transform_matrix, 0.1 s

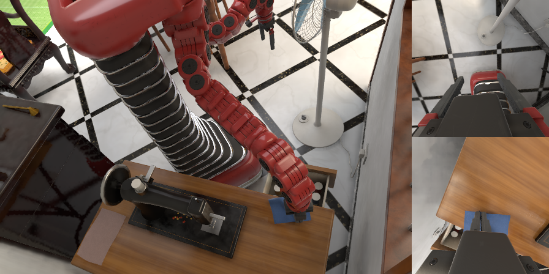R 134 -747 771, -2 -5 -100, -93 38 0, 2. L 500 62 773, 0 0 -100, 0 -100 0, 80. Camera -41 -1014 1811, 3 58 -81, 88 -40 -26
right matrix: -0.376 -0.926 -0.016 0.134 -0.925 0.377 -0.051 -0.747 0.053 -0.004 -0.999 0.771; gripper: 0.002
left matrix: 1.000 -0.001 -0.002 0.500 -0.001 -1.000 0.002 0.062 -0.002 -0.002 -1.000 0.773; gripper: 0.080

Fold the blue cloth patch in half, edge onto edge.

right matrix: -0.376 -0.926 -0.016 0.136 -0.925 0.376 -0.051 -0.747 0.054 -0.004 -0.999 0.770; gripper: 0.005
left matrix: 1.000 -0.001 -0.001 0.500 -0.001 -1.000 0.001 0.062 -0.001 -0.001 -1.000 0.773
